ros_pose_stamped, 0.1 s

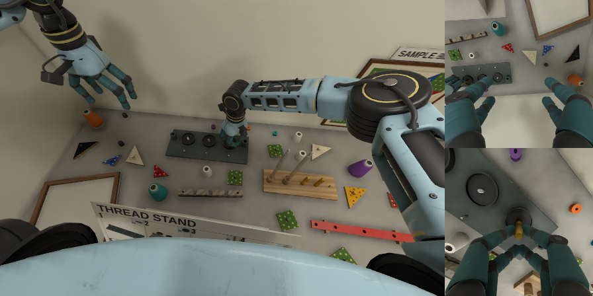R 494 -3 64, 0 0 -100, 64 -77 0, 7, tips 18 -12 130, 19 11 131, -19 5 130, -19 -5 130. L 434 317 313, 0 -1 -100, 13 99 -1, 80, tips 18 48 131, 19 -48 131, -19 -49 131, -19 48 131. Base. Head 5 59. Camera 122 7 623, 51 4 -86, 9 -100 0
right_pose: {position: {x: 0.4943, y: -0.0032, z: 0.0643}, orientation: {x: -0.940, y: -0.341, z: 0.001, w: 0.000}}
right_gripper: {position: 0.0066}
right_thumb: {thumb_x: 0.0183, thumb_y: -0.0115, thumb_z: 0.1301}
right_index: {index_x: 0.0186, index_y: 0.0113, index_z: 0.1308}
right_middle: {middle_x: -0.0186, middle_y: 0.0048, middle_z: 0.1302}
right_ring: {ring_x: -0.0186, ring_y: -0.0046, ring_z: 0.1301}
left_pose: {position: {x: 0.4343, y: 0.3169, z: 0.3126}, orientation: {x: 0.063, y: 0.998, z: -0.003, w: 0.001}}
left_gripper: {position: 0.0804}
left_thumb: {thumb_x: 0.0181, thumb_y: 0.0482, thumb_z: 0.1308}
left_index: {index_x: 0.0186, index_y: -0.0484, index_z: 0.1309}
left_middle: {middle_x: -0.0186, middle_y: -0.0485, middle_z: 0.1310}
left_ring: {ring_x: -0.0186, ring_y: 0.0484, ring_z: 0.1312}
base: {forward: 0.0000, left: 0.0000, turn_left: 0.000}
head: {pan: 0.085, tilt: 1.028}

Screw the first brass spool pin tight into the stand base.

right_pose: {position: {x: 0.4921, y: 0.0006, z: 0.0647}, orientation: {x: -0.973, y: -0.232, z: 0.002, w: 0.000}}
right_gripper: {position: 0.0000}
right_thumb: {thumb_x: 0.0183, thumb_y: 0.0115, thumb_z: 0.1180}
right_index: {index_x: 0.0186, index_y: -0.0277, index_z: 0.1019}
right_middle: {middle_x: -0.0186, middle_y: -0.0284, middle_z: 0.1038}
right_ring: {ring_x: -0.0186, ring_y: 0.0285, ring_z: 0.1037}
left_pose: {position: {x: 0.4342, y: 0.3169, z: 0.3128}, orientation: {x: 0.063, y: 0.998, z: -0.002, w: 0.001}}
left_gripper: {position: 0.0810}
left_thumb: {thumb_x: 0.0182, thumb_y: 0.0484, thumb_z: 0.1308}
left_middle: {middle_x: -0.0186, middle_y: -0.0485, middle_z: 0.1309}
left_ring: {ring_x: -0.0186, ring_y: 0.0484, ring_z: 0.1311}
base: {forward: -0.0001, left: 0.0000, turn_left: 0.000}
